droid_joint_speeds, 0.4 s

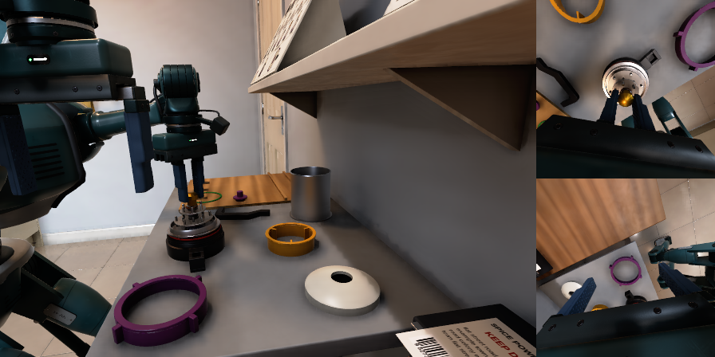R joints 152 77 -120 109 -67 115 136, 331 -394 219, 0 0 -100, -98 21 0, 110. L joints 99 -5 -82 78 -83 99 -146, 400 -114 116, 0 0 -100, -77 -63 0, 25. Torso joints 267. Base. Camera 466 -706 286, 14 96 -25, 99 -16 -4

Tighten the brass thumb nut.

[0.00, 0.00, 0.00, 0.00, 0.00, 0.00, 0.00, 0.00, 0.00, 0.00, 0.00, 0.00, 0.00, 0.00, -0.11, 1.00, 0.000, 0.000, 0.000, 0.000]
